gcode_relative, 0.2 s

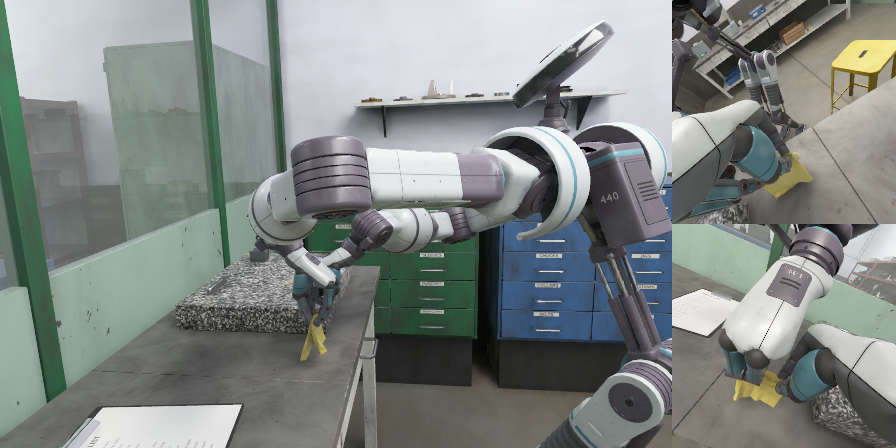R 436 490 956, -8 22 -97, 71 69 10, 0, tips 22 49 153, 26 69 155, 9 56 78. L 389 535 962, 6 10 -99, 72 69 11, 0, tips 22 -48 151, 25 -69 153, 9 -56 78. Camera -533 1104 1401, 80 -56 -19, -58 -81 -4

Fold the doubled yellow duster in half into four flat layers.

T1 G91 G1 X-27.8 Y-28.0 Z5.5 A-3.1 B3.1 C-0.1 S0.6
T2 G91 G1 X-28.0 Y-27.6 Z5.5 A-2.6 B3.0 C-0.2 S0.0
